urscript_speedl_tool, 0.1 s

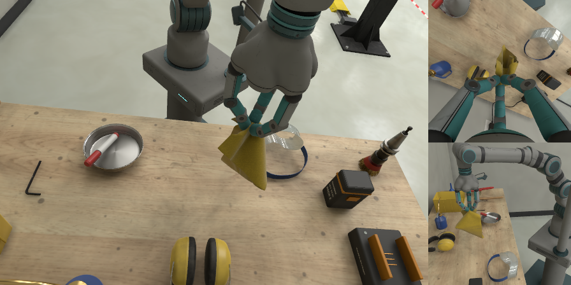R 119 350 333, -1 100 0, 100 1 0, 2, tips 0 -9 180, 10 6 180, -10 7 179. Camera 654, 12 78 62, 99 -15 0

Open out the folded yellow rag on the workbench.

speedl(in_tool([0.000, 0.000, 0.000, -0.04, 0.00, 0.13]), a=5)
rq_move(221)
set_thumb([0.000, 0.000, 0.000])
set_index([0.000, 0.000, 0.000])
set_middle([0.000, 0.000, 0.000])
